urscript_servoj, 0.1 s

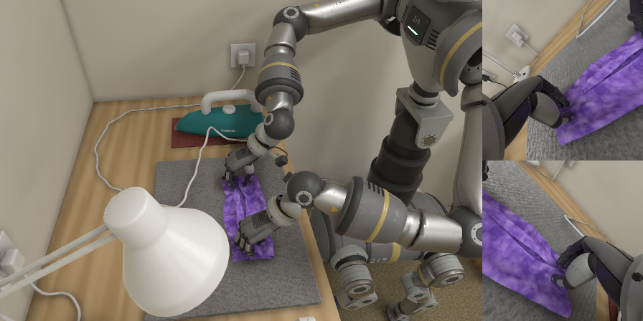R joints 85 -1 -111 77 46 -66 95, 567 132 933, 0 0 -100, 100 3 0, 18, tips 13 22 104, 17 52 105, 3 53 105, -10 47 103, -23 49 92. L joints 23 48 -23 103 34 -67 29, 556 317 934, 0 1 -100, -100 -3 0, 15, tips 13 -23 104, 17 -47 105, 4 -54 105, -11 -46 102, -23 -47 92. Torso joints 308. Camera 642 781 1633, -9 -72 -69, -99 12 1
servoj([1.4868, -0.0233, -1.9429, 1.3458, 0.7965, -1.1456, 1.6665]) # right
rq_move(199) # right
set_thumb([0.013, 0.022, 0.104]) # right
set_index([0.017, 0.052, 0.105]) # right
set_middle([0.003, 0.053, 0.105]) # right
set_ring([-0.010, 0.047, 0.103]) # right
set_little([-0.023, 0.049, 0.092]) # right
servoj([0.4004, 0.8349, -0.4026, 1.7917, 0.5951, -1.1705, 0.5092]) # left
rq_move(208) # left
set_thumb([0.013, -0.023, 0.104]) # left
set_index([0.017, -0.047, 0.105]) # left
set_middle([0.004, -0.054, 0.105]) # left
set_ring([-0.011, -0.046, 0.102]) # left
set_little([-0.023, -0.047, 0.092]) # left
set_torso([0.308])

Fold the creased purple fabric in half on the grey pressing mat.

servoj([1.4922, -0.0209, -1.9374, 1.3531, 0.8008, -1.1524, 1.6648]) # right
rq_move(181) # right
set_thumb([0.013, 0.020, 0.104]) # right
set_index([0.017, 0.058, 0.105]) # right
set_middle([0.003, 0.058, 0.105]) # right
set_ring([-0.010, 0.056, 0.102]) # right
set_little([-0.023, 0.059, 0.092]) # right
servoj([0.4022, 0.8402, -0.3991, 1.7964, 0.6021, -1.1757, 0.5084]) # left
rq_move(210) # left
set_thumb([0.013, -0.024, 0.104]) # left
set_index([0.017, -0.051, 0.105]) # left
set_ring([-0.011, -0.049, 0.102]) # left
set_little([-0.023, -0.050, 0.092]) # left
